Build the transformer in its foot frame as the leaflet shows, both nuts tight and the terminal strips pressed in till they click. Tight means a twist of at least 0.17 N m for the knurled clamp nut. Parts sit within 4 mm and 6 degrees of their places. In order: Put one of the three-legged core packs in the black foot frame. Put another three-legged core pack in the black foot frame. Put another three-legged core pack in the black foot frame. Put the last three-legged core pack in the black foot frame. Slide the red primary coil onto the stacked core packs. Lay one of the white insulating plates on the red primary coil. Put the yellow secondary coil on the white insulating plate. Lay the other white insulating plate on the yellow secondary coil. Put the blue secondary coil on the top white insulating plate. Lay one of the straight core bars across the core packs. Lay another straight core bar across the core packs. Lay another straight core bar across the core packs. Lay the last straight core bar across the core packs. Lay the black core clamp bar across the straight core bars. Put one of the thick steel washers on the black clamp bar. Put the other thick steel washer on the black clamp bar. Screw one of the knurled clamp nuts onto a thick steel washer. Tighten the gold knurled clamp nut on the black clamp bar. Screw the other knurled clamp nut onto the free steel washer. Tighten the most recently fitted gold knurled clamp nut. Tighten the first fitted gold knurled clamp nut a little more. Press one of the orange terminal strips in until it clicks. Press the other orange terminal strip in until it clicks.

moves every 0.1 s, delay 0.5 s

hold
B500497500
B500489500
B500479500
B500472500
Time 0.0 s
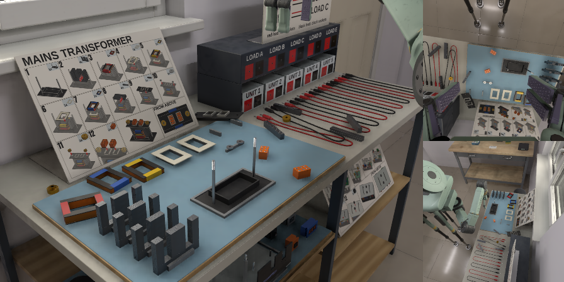C526 R541541466500600500443500418120e604523515

B500472500
B500478500
B500487500
hold
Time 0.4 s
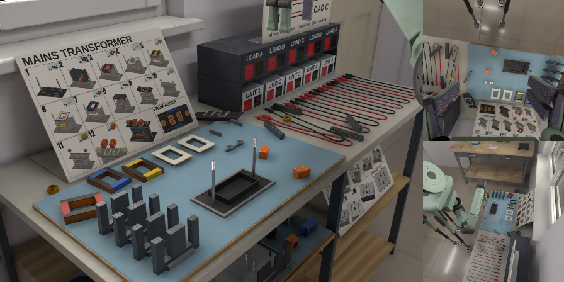C526 R543541468500600500443500418120e605523516

hold
hold
hold
hold
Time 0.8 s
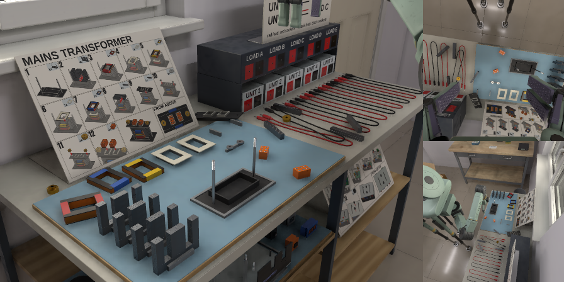C526 R549541478500600500443500418120e611523525

hold
R494505491499509499460e503486494
R488511481498519497460e501477490
R483515473497527496460e494475488
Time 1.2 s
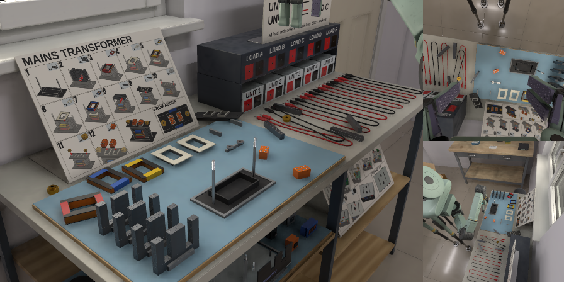C526 R549541478500600500443500418120e612523526

R479517469495532497460e487480489
R476520466494536497460e476495495
R476521464493536498460e466512502
R476522464493536499460e467517503
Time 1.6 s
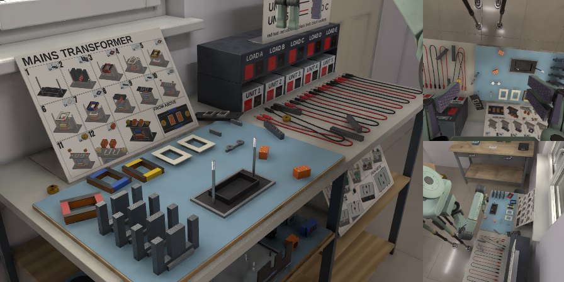C526 R547542475501600499436500423119e612521525

R476521465493536500460e470519503
R477520465493537500461e471522503
R477519466492536501500e474521502
R476519466492536503500e479512498
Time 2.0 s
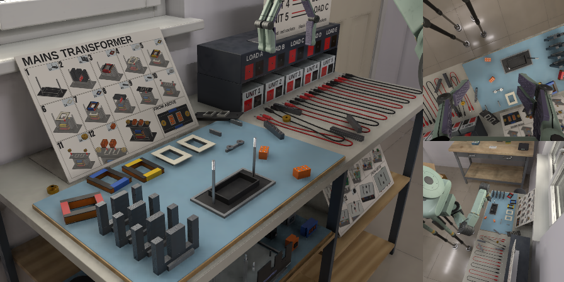C526 R540549464505600493411501455093e606513521

R476518466493536504500e480508496
R477518466494536504500e480502493
R477519465494536505500e477500490
R477518467495536506500e470505488
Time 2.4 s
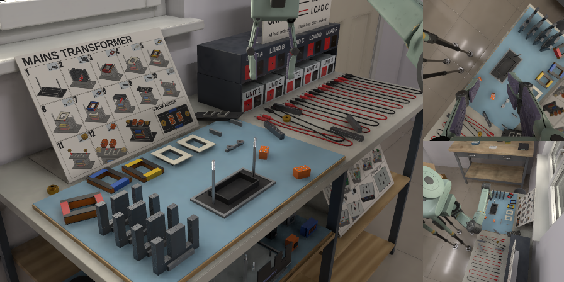C526 R529559447498598481401501514052e592520522

R477516468495536506500e465506484
R475518467495536507500e460504477
R473520467497537507500e453504468
R474521467498537508500e450504460
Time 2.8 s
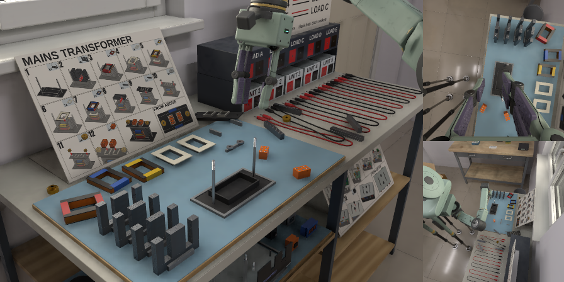C526 R518567433482596477422500562036e583524520

R475521467499537508500e447508451
R477519467500536508500e451503444
R479517468501535508500e458495437
R483515473502536508500
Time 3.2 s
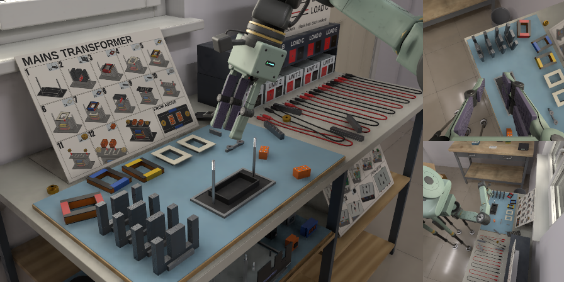C526 R508575420464592486463500593036e568525513

R487512479502536508500
R490509486503531506500
R492508489503525505500
R490512485502515503500e491502465
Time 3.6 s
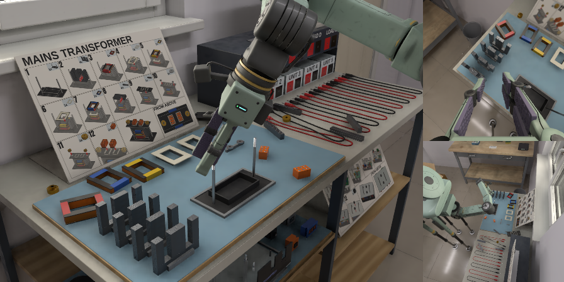C526 R498584406454588508516499599036e547527493

R489518481e493504472
R490521483e493510481
R492520489
R495513495
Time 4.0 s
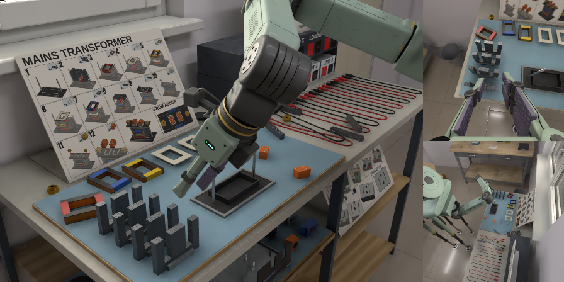C526 R492589398456583534561499579036e535525467

hold
hold
hold
hold
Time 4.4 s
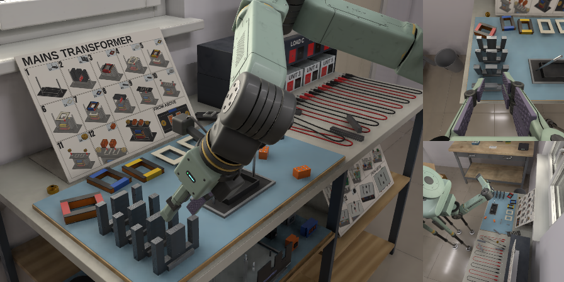C526 R488596391458582539568499573036e531528455

R501501501499500500500
R501503502
R500505502
R500505501
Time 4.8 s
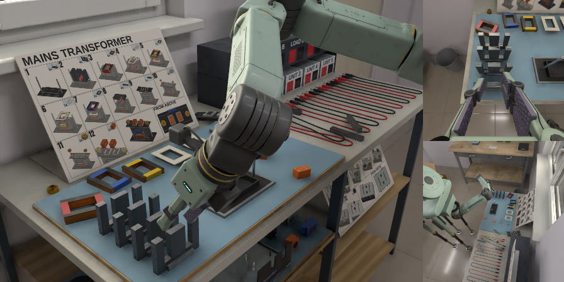C526 R487599391458582539568500574036e530530453

R500505501
R500504500
R499504500
R499505499
R500506499
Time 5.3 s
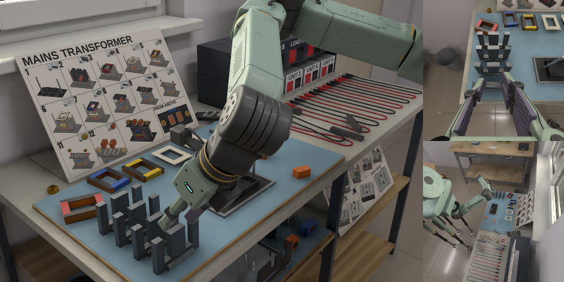C526 R487599391458582538568500574036e530531454

R500505500
hold
hold
R500500500500500501465
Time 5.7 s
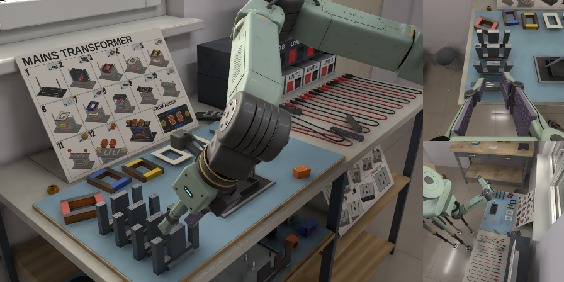C526 R487601391458582538568500574036e530532454

hold
R500500500500500500500
hold
hold
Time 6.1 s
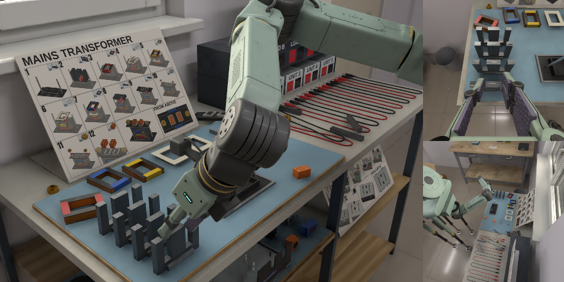C526 R487604391458582538568500574036e529533454

hold
hold
hold
R502489501
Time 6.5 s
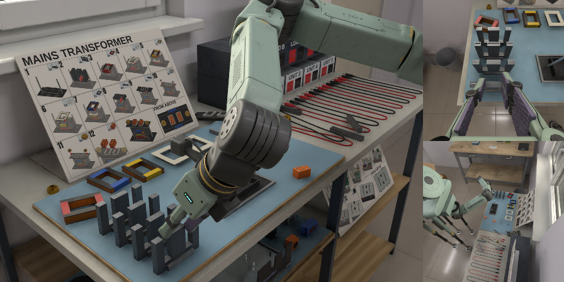C526 R487604391457582538568501574032e529533454

R504479503
R508474509
R513476516
R520477523501501500500
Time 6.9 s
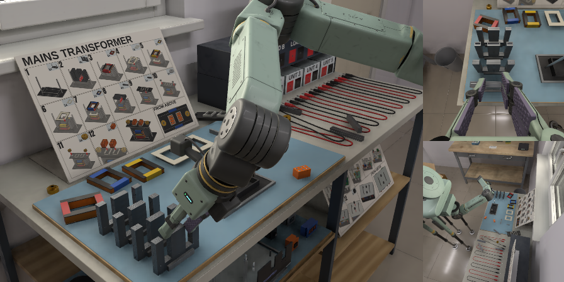C526 R487604391457582538568501574032e529533454

R526477529502501500500
R531478533502500499500
R533479536502500499500
R535479538503501499500
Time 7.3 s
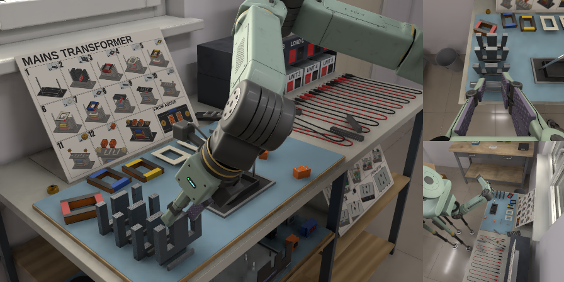C526 R489597393457582538567501574032e531529457

R537479539
R535479540502500499500
R531480543503500499500
R521484544e531496538
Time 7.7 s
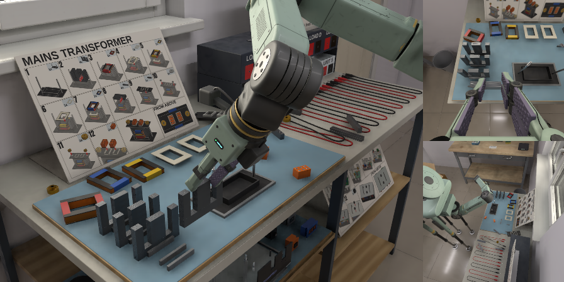C526 R499588404458582539567500574032e537521469

R508490543503501499500
R489501539
R475513532502500499500
R478522520
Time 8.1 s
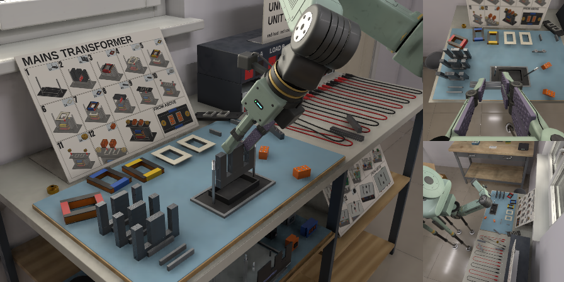C526 R513580419458581541568498574032e548514484

R489527508
R497529501
R500530498
R500528499
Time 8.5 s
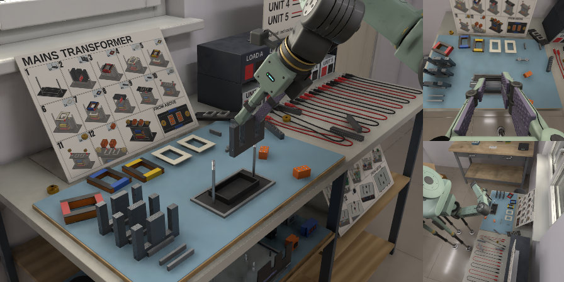C526 R518575439459580544567494574032e560514500

R500524500
R500514500
R500504500
hold
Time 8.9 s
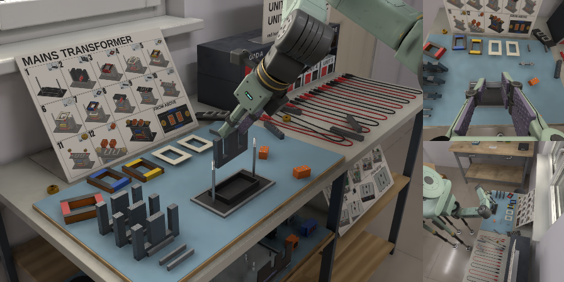C526 R512586444459580545567493574032e559519502

hold
R500503500
R499506500
R499505500
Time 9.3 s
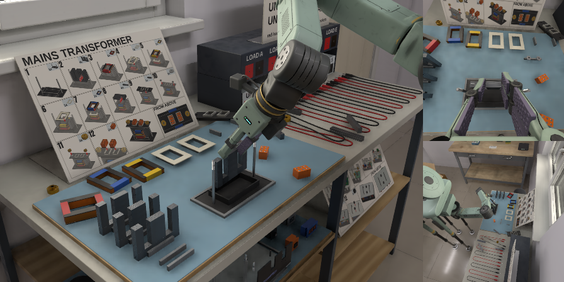C526 R512597444459580545567493574032e556524502

R500503500
R499501499500500501500
R498501498499500502500
R499502500497500503500
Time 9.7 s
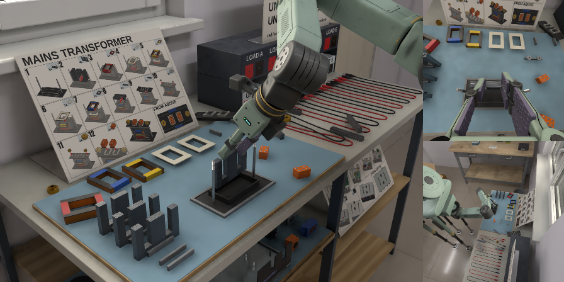C526 R511597444459580544567493574032e556524502

R501504503495500504500
R500505503
R499506502
R499504501499500500500
